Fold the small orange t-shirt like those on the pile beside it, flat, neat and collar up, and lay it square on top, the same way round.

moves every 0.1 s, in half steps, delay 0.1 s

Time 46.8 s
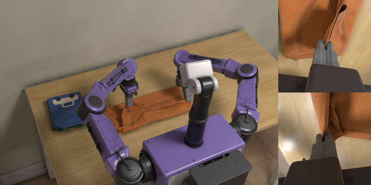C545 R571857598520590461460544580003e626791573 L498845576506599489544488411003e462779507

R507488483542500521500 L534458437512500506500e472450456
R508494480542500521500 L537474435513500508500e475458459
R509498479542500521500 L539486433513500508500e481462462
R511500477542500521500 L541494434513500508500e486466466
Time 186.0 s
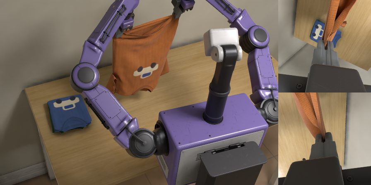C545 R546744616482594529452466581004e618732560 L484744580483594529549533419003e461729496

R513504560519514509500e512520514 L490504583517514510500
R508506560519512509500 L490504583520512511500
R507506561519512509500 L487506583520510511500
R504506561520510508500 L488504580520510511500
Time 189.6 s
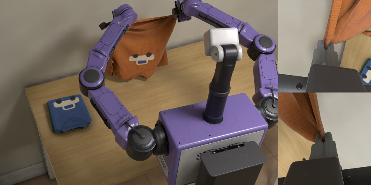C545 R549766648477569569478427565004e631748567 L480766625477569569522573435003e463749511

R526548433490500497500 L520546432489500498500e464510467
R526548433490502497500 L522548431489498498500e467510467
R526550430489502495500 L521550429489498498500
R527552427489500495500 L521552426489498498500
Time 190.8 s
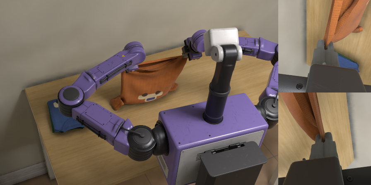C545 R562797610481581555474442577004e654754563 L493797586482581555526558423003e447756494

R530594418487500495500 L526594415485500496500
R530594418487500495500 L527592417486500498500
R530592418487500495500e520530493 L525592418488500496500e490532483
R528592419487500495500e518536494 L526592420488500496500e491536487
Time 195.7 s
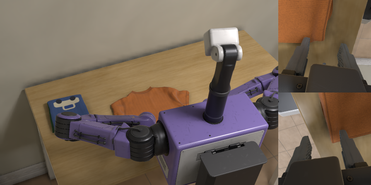C545 R586862540500600500468500595052e662777560 L516861517500600500532500405052e443779485

R514448537499486498500 L511450512500486500500e504480512
R523464550499478498500 L519466513498478501500e510484527
R531470557499474498504 L526472513498474501504e513484535
R532468566500472500500 L530470515498470501500e516482540
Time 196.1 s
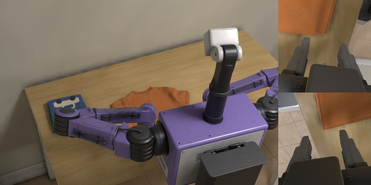C545 R587851546500600500462500592052e666770558 L517851519500600500538500408052e443774487

R533466570500468500500 L534468517500468500500e520484542
R532464576500466500500 L537466518500466500500
R532464580500462500504 L541466520500464500504
R527464584500460500500 L547466521500462500500
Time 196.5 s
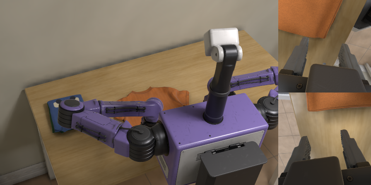C545 R593845557500600500445500584056e674768552 L523846522500600500555500416056e446771494

R524464586500458500500 L551466523500458500500
R518466588500458500500 L555470525500456500500e542476556
R511468588500456500505 L558474523500456500505e544480555
R501474588502454499500e482498516 L562480525502454499500e552480556
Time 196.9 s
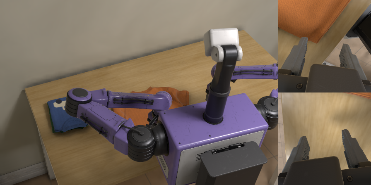C545 R597839572500600500427500568060e676766550 L531840525500600500574500432060e453766504

R491478587502452499500e473502524 L563486524502454499500e555480554
R484482585500452500500 L566492524500454500500e560484553
R477484585501454502505 L571496523499454498505e566488551
R472486581501454502500 L573500524499454498500e566488549
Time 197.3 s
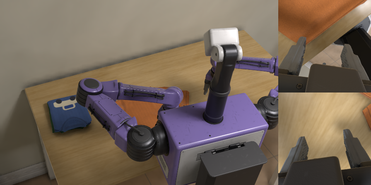C545 R597835587500600499410501545065e672765554 L542837530499600500589501455065e463762513

R468488579503454500500 L576500524502454499500e572490547
R467490578503454500500 L575500526502454499500
R467492575503456500505 L576500524502456499505
R465494572500458500500 L575500526502458499500e574490531
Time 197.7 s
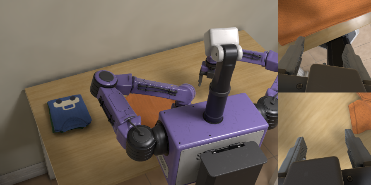C545 R592832602500600500402500518070e663765560 L555837534499600500598501482070e475760522

R464494567500460500500 L575500526502460499500e571496528
R462494564501462502500 L571498523500462497500e569496522
R461494559503464500504 L568498523500464497504e567494519
R461498552503468500500 L561500520500468500500e562498515
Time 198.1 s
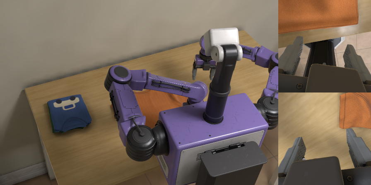C545 R586831614500600499400500493075e653766565 L568837538500600500600500507075e488759527

R462496547503470500500 L558500520500470500500
R463498541503474500500 L553500519502474499500
R467498536503478500500 L548500515502478499500
R476500525502484499500 L533500511502486499500
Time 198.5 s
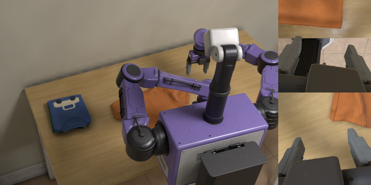C545 R579831622500600499403500475079e643768568 L579837542499600499597501525079e499758529

hold
hold
hold
hold
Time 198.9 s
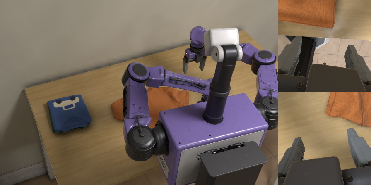C545 R576831625500600500405500468079e638768569 L583837543500600500595500531079e504757530

R499510498501500502495 L500508500500498500493
R497522495501500502490 L501516502500498500487e501514502
R495536493 L502526503e505524504
R493542493498498501495e499524498 L502532506498498501494
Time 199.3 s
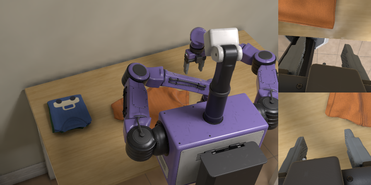C545 R576832625500600500405500468069e638769569 L583838543500600500595500532066e504758530

R491548491498496501500 L502538506
R491554491498496501495 L502544506500496503493
R491554491 L503544508501496502500
R490558490501496502495 L503546508501496502494
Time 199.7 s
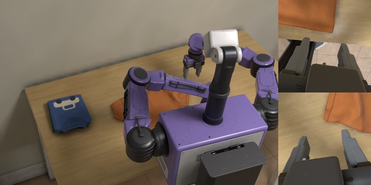C545 R575840624499600499406499466059e637773569 L583844544499600499594501533053e505763530

R491560487 L503546508500496500500
R490558490500496503495 L505544507500496500494
R491554491e491532494 L503540508
R493548493500498503495 L503538505500498500493e510528500
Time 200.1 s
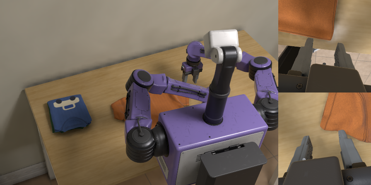C545 R573851622499600499407498464049e636777569 L584852546498600499593502536041e508767531

R494542492e492526496 L502532506
R495536493500498500500e492518496 L502530503500498500500
R495526496e490508497 L501522504
R498524497500498500500e494506499 L500524500
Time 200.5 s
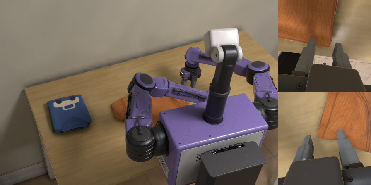C545 R572858621498600499407497463044e634782568 L584858547498600499593502537034e510771531

R499524498e496510498 L499524498
R500526500 L500526497
R500530500 L500528500
R500530500 L500528500
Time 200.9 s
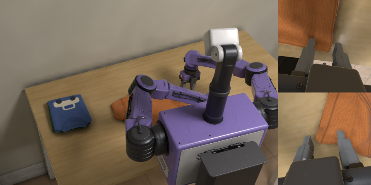C545 R572863621498600499407497463044e633784568 L584863547498600499593502537034e511773530

R500528500 L500526500
R499522498500500500494 L500522500500500500496e506520498
R499514498501500502500 L497514500498500504500
R499506498500500503494 L496508498497500507496
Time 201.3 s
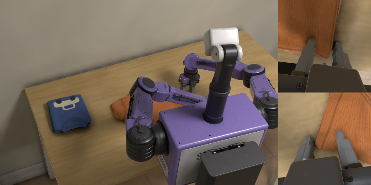C545 R572868621498600498407497463038e631786567 L584868547498600499593502537030e512776530

R499504498500500503500 L494506499
R498504501500500503495 L494504499498500504495
R497504500500500503500 L492504499
R497504500500500503494 L492504499500500503496
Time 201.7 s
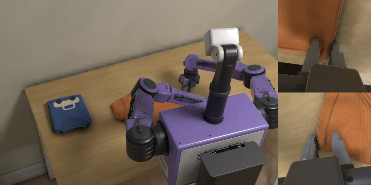C545 R571868620496600499407496463027e632786567 L584868547495600498593506537021e513776530

R497504500497500502500 L492504499498500504500
R497504500497500502495 L493504497499500506495
R496504498498500504500 L493504497497500507500
R496504498499500506494 L493504497497500507497
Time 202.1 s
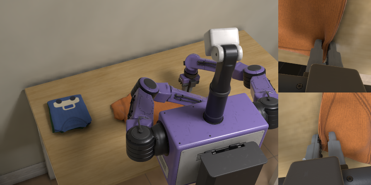C545 R571868620494600498408494463016e632786567 L583868546493600497593508537012e513776530

R496504498497500507500 L492504499496500508500
R497504500496500508497 L492504499495500511497
R497504500492500513500 L492504499495500513500e520512498
R497504500493500517500 L494504499494500516500
